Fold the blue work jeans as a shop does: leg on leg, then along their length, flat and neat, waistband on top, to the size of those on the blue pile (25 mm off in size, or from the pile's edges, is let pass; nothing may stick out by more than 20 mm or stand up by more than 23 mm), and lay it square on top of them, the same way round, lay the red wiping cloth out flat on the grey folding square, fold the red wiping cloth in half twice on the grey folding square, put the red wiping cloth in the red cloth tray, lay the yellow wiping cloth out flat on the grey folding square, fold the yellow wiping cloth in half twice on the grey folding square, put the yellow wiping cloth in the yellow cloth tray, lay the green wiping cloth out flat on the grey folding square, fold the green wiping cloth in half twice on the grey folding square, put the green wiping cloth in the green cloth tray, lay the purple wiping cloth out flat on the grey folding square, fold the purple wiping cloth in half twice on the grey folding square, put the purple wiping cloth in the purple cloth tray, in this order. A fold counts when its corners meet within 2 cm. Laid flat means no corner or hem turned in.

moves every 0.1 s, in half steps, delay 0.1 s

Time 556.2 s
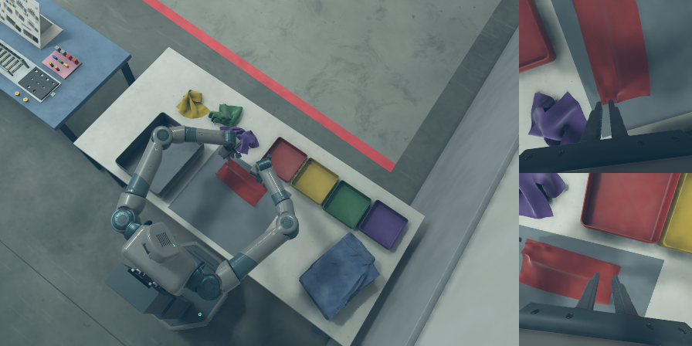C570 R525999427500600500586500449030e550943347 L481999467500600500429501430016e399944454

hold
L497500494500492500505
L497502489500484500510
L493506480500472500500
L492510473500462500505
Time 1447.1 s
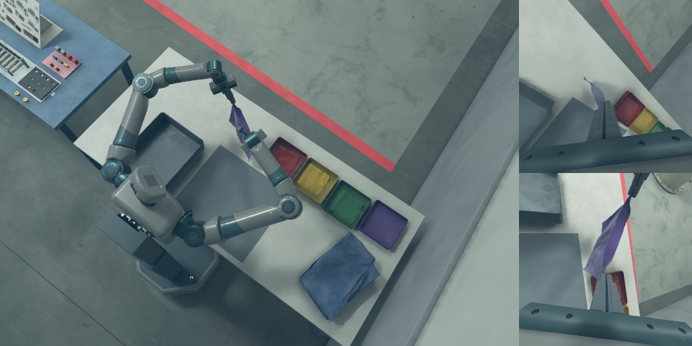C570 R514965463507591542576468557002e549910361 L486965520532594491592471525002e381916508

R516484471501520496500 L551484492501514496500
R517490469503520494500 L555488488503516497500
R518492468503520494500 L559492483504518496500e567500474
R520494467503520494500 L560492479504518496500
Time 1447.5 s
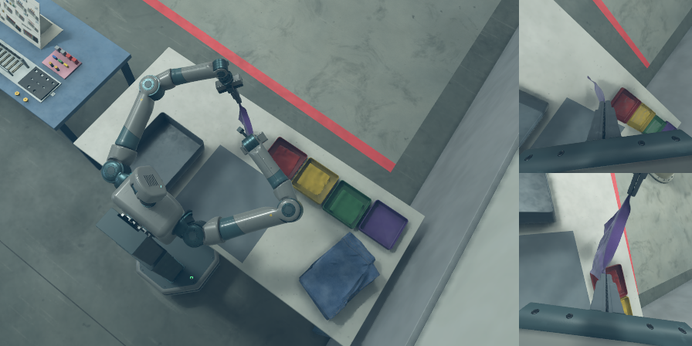C570 R517963459513590542581466548002e549908357 L494963518533594489593469518002e389916505

R520494467501520496500 L560494479505518494500
R518494468501518496500e501490482 L556494478503518494500
R516496471500516497500 L550496481503518494500
R510496477500512497500 L539496484501514496500
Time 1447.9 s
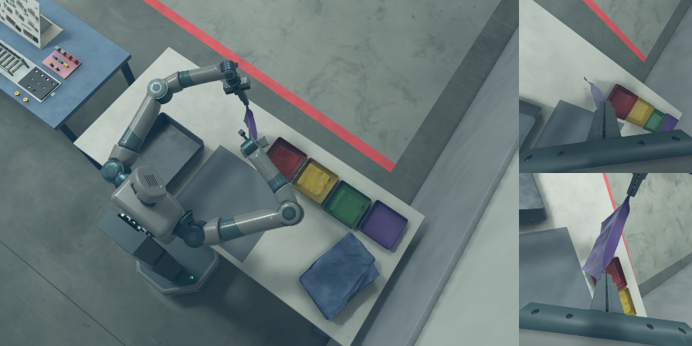C570 R520962454520589541584463539002e549907353 L504962515534593487594467508002e398915501

R506496484500510497500 L528496487503510497500
hold
hold
L499498499
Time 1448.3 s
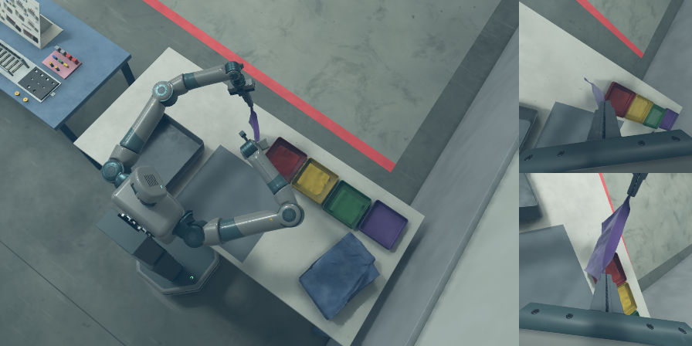C570 R522962451523589540586462535002e549905352 L509962513535593487594465503002e404916498

hold
hold
hold
hold
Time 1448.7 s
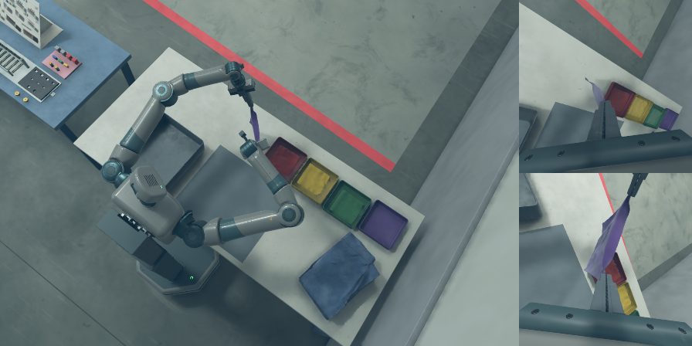C570 R522962451523589540586462535002e549905352 L509962513535593487594465503002e405916498

hold
L493496499
hold
hold
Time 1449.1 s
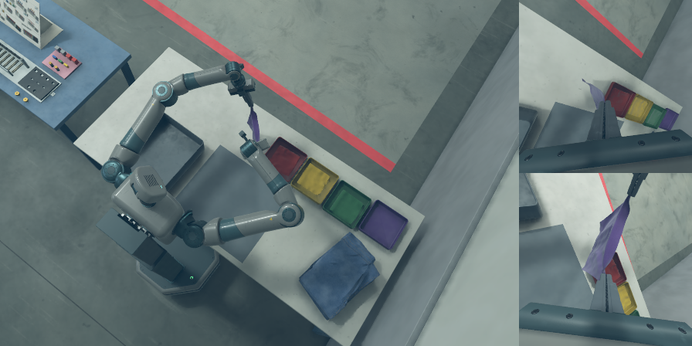C570 R522962451523589540586462535002e549905352 L509962513535593487594465503002e405916498

hold
hold
hold
hold
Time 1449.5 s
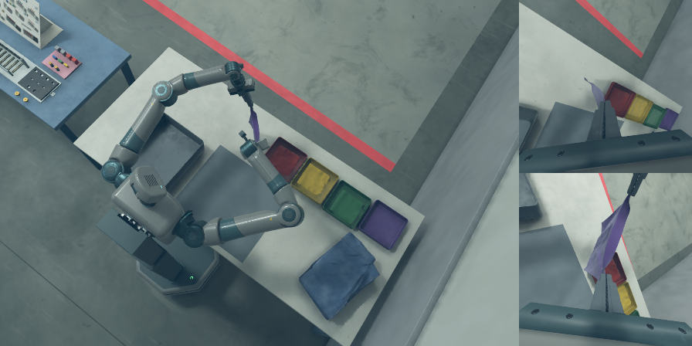C570 R522962451523589540586462535002e549905352 L509962513535593487594465503002e404916498

B495496500
B486489500
B476481501
L498492487 B467475501
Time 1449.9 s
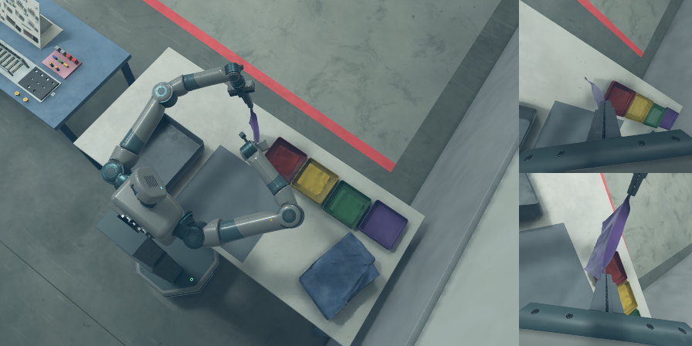C570 R522963448523589539586463535002e549905349 L508963510535593486594465503002e404916495

B459469500
B453464500
B450460501
B448458501
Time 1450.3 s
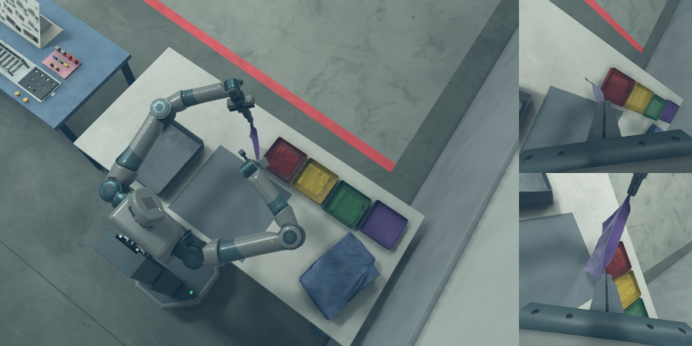C570 R522962425523589540586462535002e550905328 L509962487535593487594465503002e404916475

B448459500
B449461500
B453463500
B459467501
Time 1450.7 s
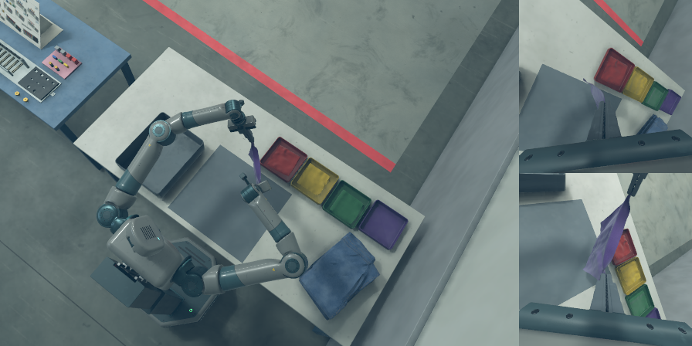C570 R524962397523589540586462535002e551905301 L510962459535593487594465503002e406916448

B466474501
B475481500
B485488500
hold
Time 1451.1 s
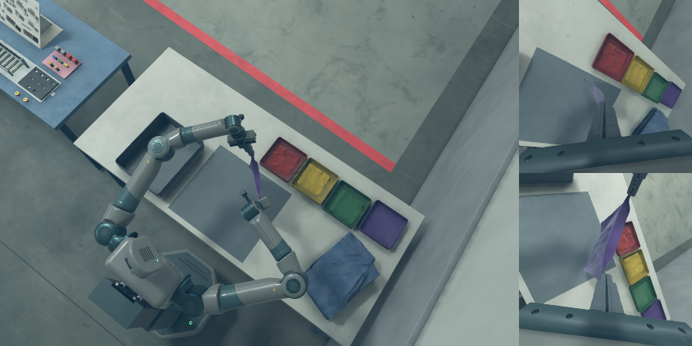C570 R524962381523589540586462535002e551905283 L511962443535593487594465503002e406916429

hold
hold
hold
hold
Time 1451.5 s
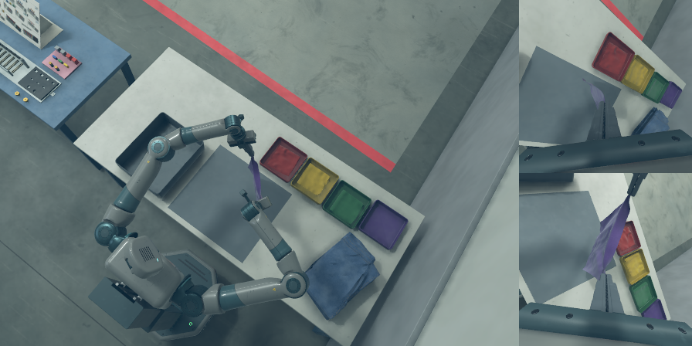C570 R524963382523589540586462535002e552905282 L510963444535593486594465504002e406916427

hold
hold
hold
hold
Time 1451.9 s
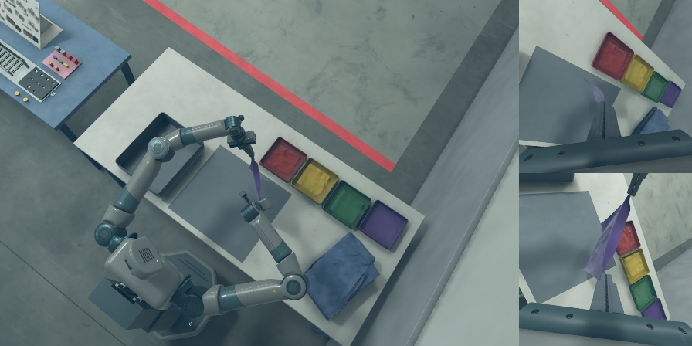C570 R524962380523589540586462535002e552905281 L510962442535593487594465503002e406916427

hold
hold
hold
hold
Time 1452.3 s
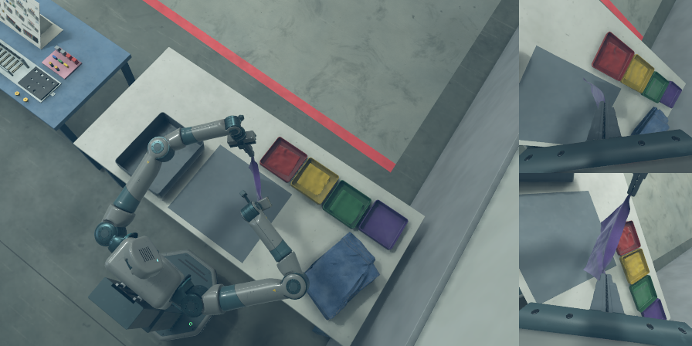C570 R524962381523589540586462535002e552905281 L510962443535593487594465503002e406916427

hold
hold
hold
hold
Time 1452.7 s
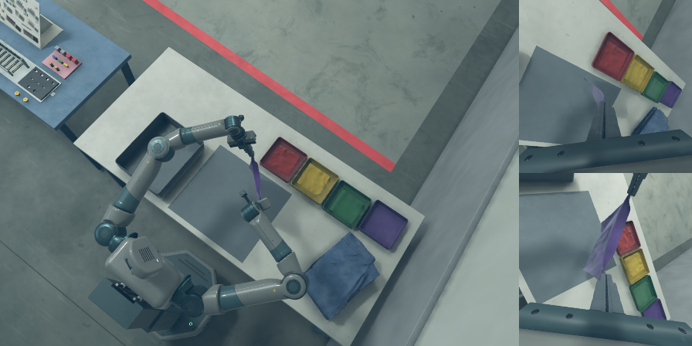C570 R524962381523589540586462535002e552905281 L510962443535593487594465503002e406916427

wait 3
R501500501501500499500 L500500500
R507500501501500496500 L503502503501500496500
R516502504501500493500 L513506504502500491500
R523504505501500490500 L519508506504500490500
R530506506502500489500 L526512507504500487500
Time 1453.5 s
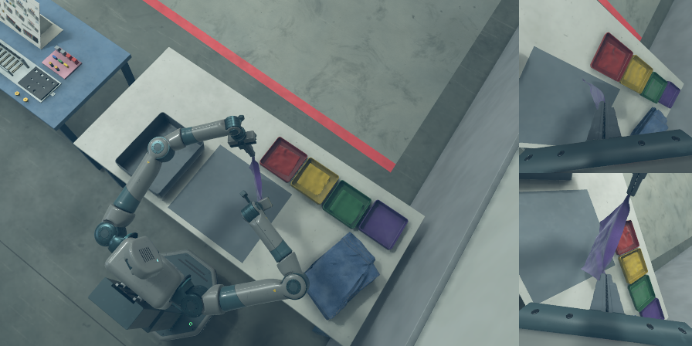C570 R526963381524588540585460535002e552906281 L512963443537592487593463503002e406917427

R534510507504500487500 L527514509505498486500
R534510504505498486500 L529516507505498486500
R531510504505498486500 L526516507505498486500
R524510503504500487500 L522516506504500487500
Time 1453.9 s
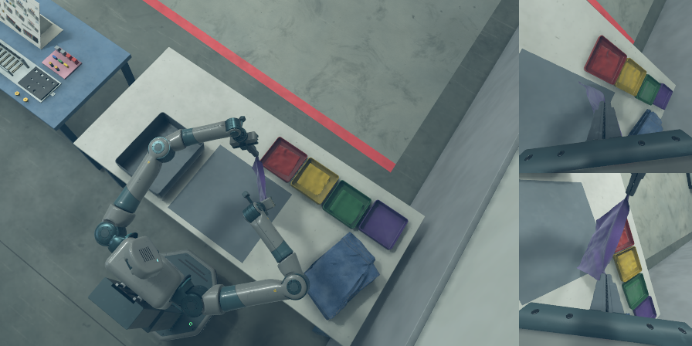C570 R531964382530586542582454535002e552907280 L517965445543590490590457503002e406919428

R517512502502500489500 L517516505504500487500
R513514501 L511518502
R507516501501500493500 L506518503502500491500
R506518500501500493500 L504518504
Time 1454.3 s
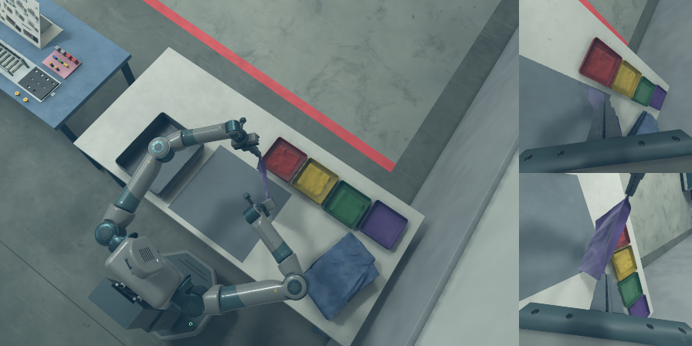C570 R535967383535583543579449535002e553909280 L520968445548587491588452502002e405922429

R504520498501500493500 L503520503503500494500
R503520497 L503520503
R501518499501500496500 L501520501501500496500
R501514499 L500516503501500496500
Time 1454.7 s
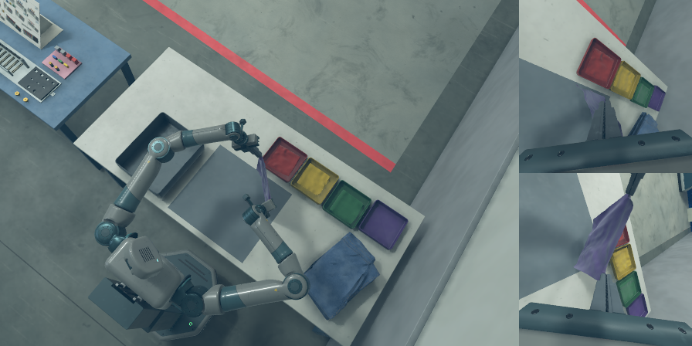C570 R536970382537582543577447534002e553910280 L521972446550586492586450502002e404925430

R499510499 L499510501
L497504500500500497500
hold
hold
